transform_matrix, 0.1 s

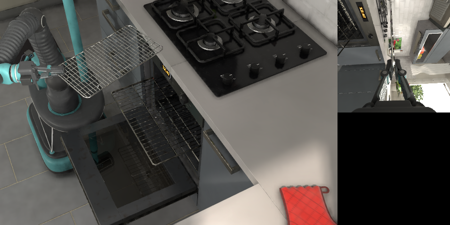R 534 -44 1009, 41 91 2, 0 -2 100, 5. Camera 1669 -195 2032, -58 29 -76, 46 89 -1
matrix: -0.910 0.002 0.414 0.534 0.414 -0.025 0.910 -0.044 0.012 1.000 0.022 1.009; gripper: 0.005

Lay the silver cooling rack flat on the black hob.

matrix: -0.903 -0.004 0.429 0.530 0.429 -0.041 0.902 -0.009 0.014 0.999 0.039 1.015; gripper: 0.000
